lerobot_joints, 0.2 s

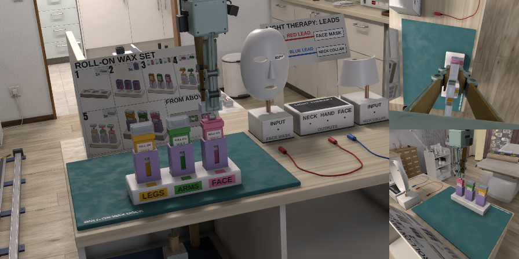R joints 32 43 79 0 59 -32, 793 -475 226, 0 0 -100, 0 -100 0, 26. Torso joints 155. Camera 445 -1718 609, 22 92 -33, 96 -27 -8
{"j1.pos": 32.0, "j2.pos": 42.7, "j3.pos": 78.6, "j4.pos": 0.4, "j5.pos": 58.6, "j6.pos": -32.3, "grip.pos": 15, "t1.pos": 155.0}

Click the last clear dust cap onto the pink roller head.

{"j1.pos": 32.0, "j2.pos": 43.0, "j3.pos": 78.8, "j4.pos": 0.4, "j5.pos": 58.2, "j6.pos": -32.3, "grip.pos": 9, "t1.pos": 155.0}
